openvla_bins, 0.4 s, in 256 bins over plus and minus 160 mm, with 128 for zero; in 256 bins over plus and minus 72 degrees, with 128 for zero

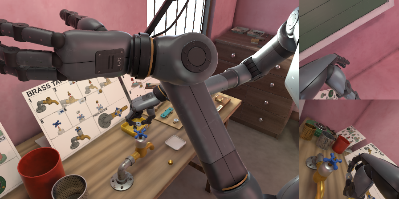R -45 94 908, -22 82 53, -96 -9 -27, 10, tips 17 27 108, 25 62 109, 6 44 68, -13 42 60. L -158 -103 330, -86 -42 31, 49 -46 74, 96, tips 17 13 122, 29 -106 123, 6 -107 125, -18 -107 121. Base. Camera 721, 0 -84 -55

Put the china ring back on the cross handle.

136 121 78 125 152 125 0 128 129 128 128 128 128 128 128 127 128 128 126 128 128 128 128 128 128 255 128 128 128 128 128 128 128 128 128 128 128 128 128 128 128
